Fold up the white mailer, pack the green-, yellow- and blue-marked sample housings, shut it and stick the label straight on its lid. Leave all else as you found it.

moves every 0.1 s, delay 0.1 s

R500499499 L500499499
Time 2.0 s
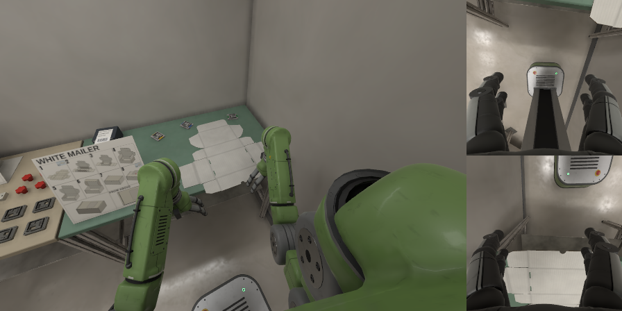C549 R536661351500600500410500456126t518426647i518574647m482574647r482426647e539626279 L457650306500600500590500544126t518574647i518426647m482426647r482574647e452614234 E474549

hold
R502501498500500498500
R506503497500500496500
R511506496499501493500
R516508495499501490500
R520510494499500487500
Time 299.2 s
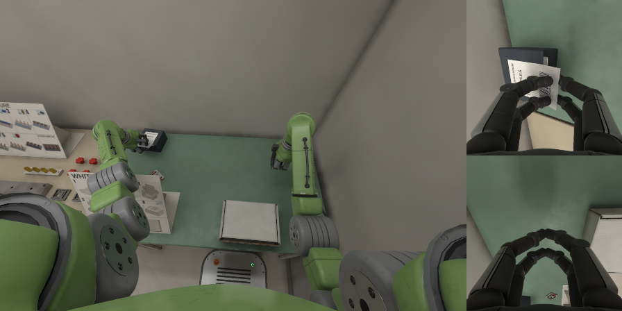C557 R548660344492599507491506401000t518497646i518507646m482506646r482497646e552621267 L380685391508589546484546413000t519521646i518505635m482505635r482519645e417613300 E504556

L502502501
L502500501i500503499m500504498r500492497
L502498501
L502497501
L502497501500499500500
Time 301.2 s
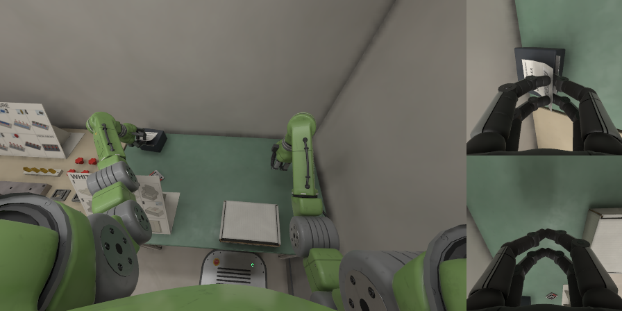C557 R548660343492599506491506401000t518497646i518507646m482506646r482497646e552621265 L381675392508589546485546413000t519512645i518502637m482504637r482516644e418611298 E504556

L501487500501500500500
L501485499
L501481498502500500500
L501480497502500499500
L501482497502500499500
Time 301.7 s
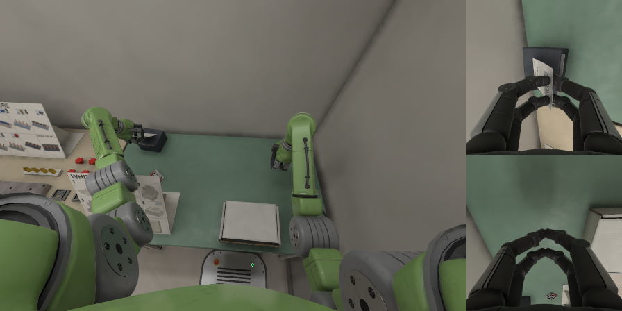C557 R548660343492599506491506401000t518497646i518507646m482506646r482497646e552621265 L381667392508588548485548414000t519512645i518502637m482504637r482516644e419611297 E504556

L500481498502500500500
L500483498502500500500
L501489498
L501495499
hold
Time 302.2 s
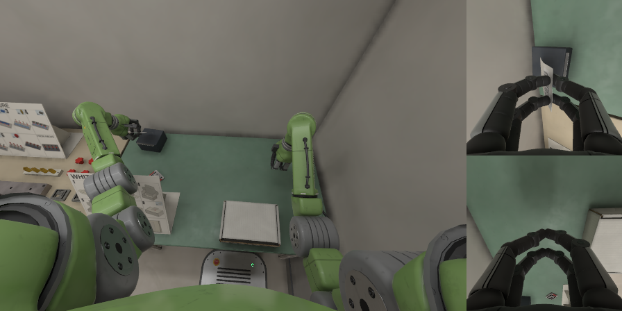C557 R548660343492599506491506401000t518497646i518507646m482506646r482497646e552621265 L381660391508586550486551415000t519512645i518502637m482504637r482516644e419610296 E504556

hold
R504500503 L524498495501500500500
R506500506 L547497490
R508501508 L559496487
R509501508 L559494487
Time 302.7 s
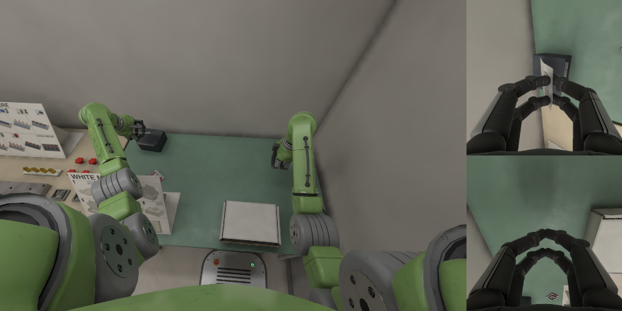C557 R550661345492599506491505401000t518497646i518507646m482506646r482497646e553621268 L393660389508586551486551415000t519512645i518502637m482504637r482516644e428616289 E504556

R508500508 L558495486501500499500
R507500508501500500500 L557497485
R507500509 L556499483502499499500
R507501508 L556500482502498499500
R507501508 L557500481502498499500
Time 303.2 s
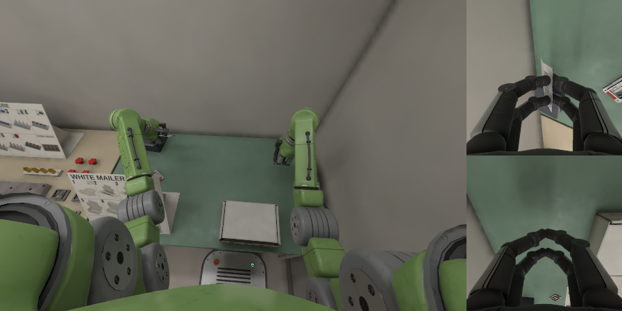C557 R553661350492599507491506401000t518497646i518507646m482506646r482497646e554621272 L421658382507585553487553416000t519512645i518502637m482504637r482516644e443624276 E504556

R508500508 L558498482503498499500e522512473
R508500508e502500506 L558498481503498499500e519512473
R507500508501500501500 L556499481503498499500
R507500509 L555499482503498499500
R507501509 L555501483504498499500
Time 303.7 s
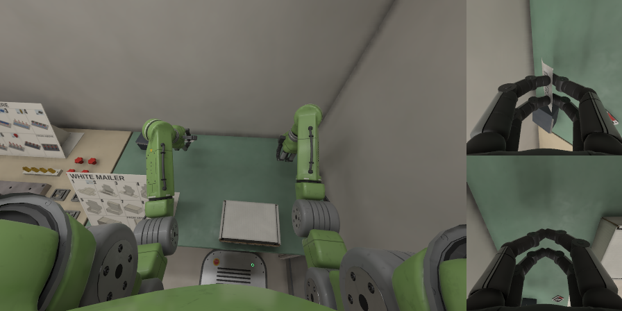C557 R556661355491599507491506401000t518497646i518507646m482506646r482497646e555619277 L450657373505582557492558419000t519512645i518502637m482504637r482516644e452628262 E504556

R506501508 L555501481505499499500
R505501508 L554502477505500499500
R506501508 L554502476506500499500
R507500508 L553503476507500499500
R506500508501500500500 L553505477507500499500
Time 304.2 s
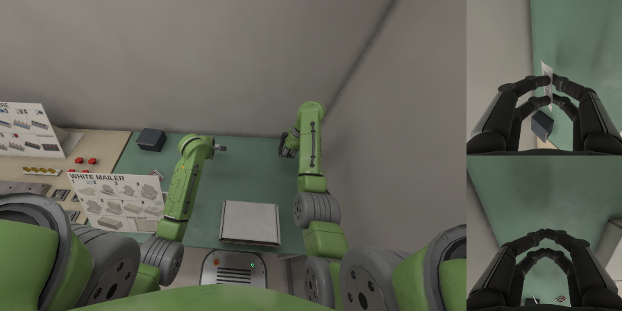C557 R560662360491599507491506401000t518497646i518507646m482506646r482497646e557618282 L479658363505576565494565424000t519512645i518502637m482504636r482516644e454630250 E504556

R506501508 L553506477506501499500
R506501509 L553506477506501499500
R506500509 L553506476507501499500
R506499509501500500500 L553504477507500499500
R506500507 L550503479506500499500
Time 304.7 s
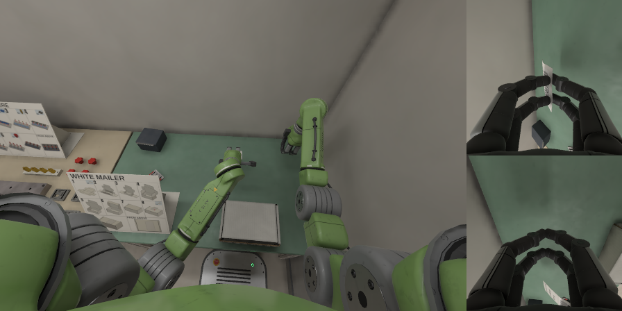C557 R563663365490599508491507401000t518497646i518507646m482506646r482497646e558617286 L507661352505567574494574433000t519512645i518502637m482504636r482516644e455632248 E504556

R504500504 L532501486
L511501494501501499500
hold
R498498499
hold
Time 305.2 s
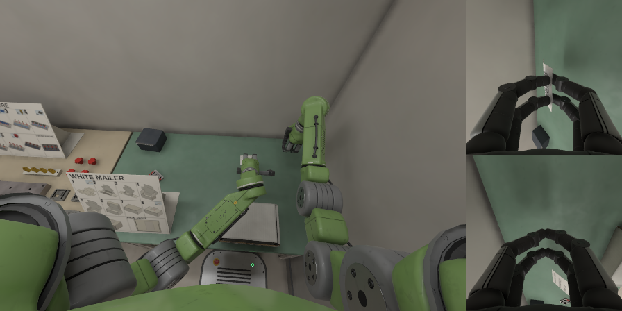C557 R564663367490599508491507401000t518497646i518507646m482506646r482497646e558616287 L518661347506564576495577436000t519512645i518502637m482504636r482516644e456633249 E504556

L499499499
R499499499 L499500499
L498500500
R499499499
hold
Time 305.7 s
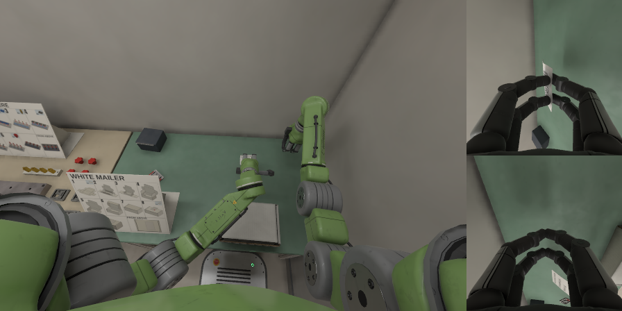C557 R564663367490599508491507401000t518497646i518507646m482506646r482497646e558616288 L517661348506564576495577436000t519512645i518502637m482504636r482516644e456633248 E504556

hold
B498500500
B490500500
B478500500
B464500500
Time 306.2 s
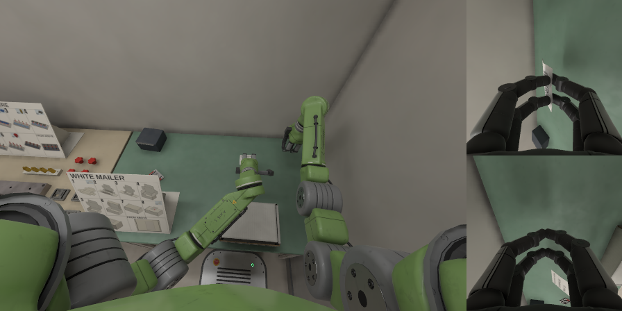C557 R564663366490599508491507401000t518497646i518507646m482506646r482497646e558616284 L517662346506565576495576436000t519512645i518502637m482504636r482516644e456633245 E504556

B453501500
B444501500
B438501500
B434501501
B433501501
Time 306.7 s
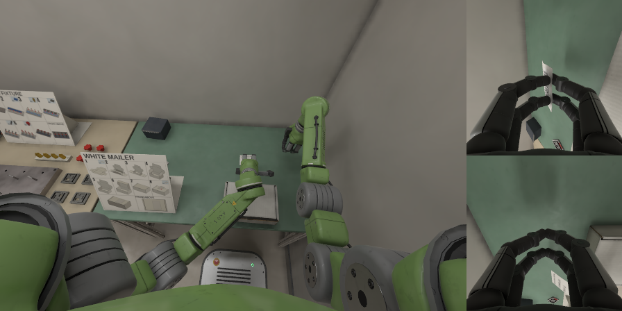C557 R564662367490599508491508401000t518497646i518507646m482506646r482497646e558616284 L517661347507564577495577436000t519512645i518502637m482504636r482516644e456633245 E504556

B435501500
B439500500
B446500500
B455500500
B466501500
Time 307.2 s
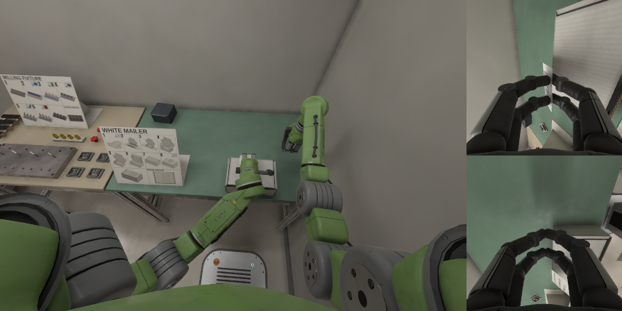C556 R564662368490599508491508401000t518497646i518507646m482506646r482497646e558616287 L517661348506564577495577436000t519512645i518502637m482504636r482516644e456633248 E504556

B478501500
B490500500
L499502504
hold
hold
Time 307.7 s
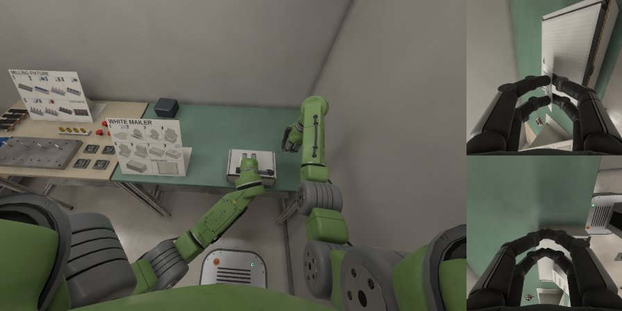C557 R564663368490599508491508401000t518497646i518507646m482506646r482497646e559616289 L517661348507564576495577436000t519512645i518502637m482504636r482516644e457633249 E504556

hold
hold
hold
hold
hold
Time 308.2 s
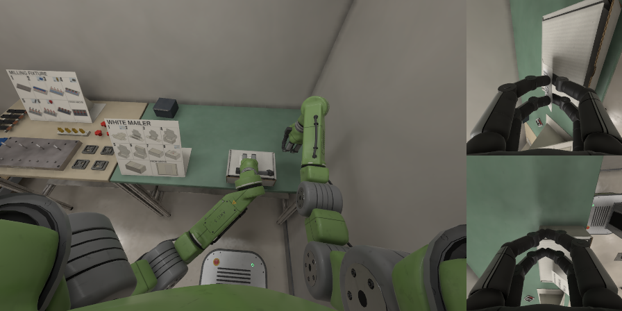C557 R564662367490599508491508401000t518497646i518507646m482506646r482497646e559616288 L517661347507564576495577436000t519512645i518502637m482504636r482516644e456633249 E504556

hold
hold
R483502502497500499500 L505502502502500500500
R466504505494500498500 L511505503504500500500
R457505508493500497500 L514507505505500499500
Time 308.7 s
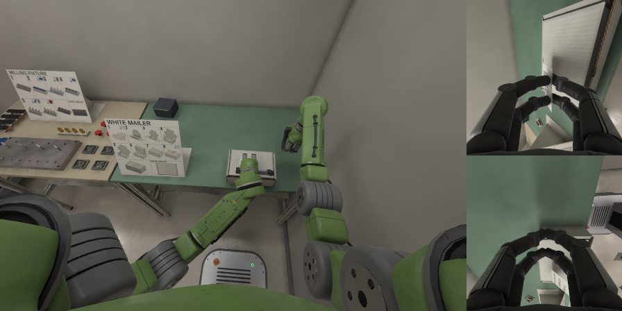C557 R560664368491599505491504401000t518497646i518507646m482506646r482497646e555615291 L519662348506563577495578437000t519512645i518502637m482504636r482516644e457633249 E504556

R457505508493500497500 L513507506505500499500
R457505507492500497500 L513507505505501500500
R457504507492500497500 L513507505505501500500
R458503507493500497500 L512507505505501499500
R462503507494500497500 L512506504505500499500
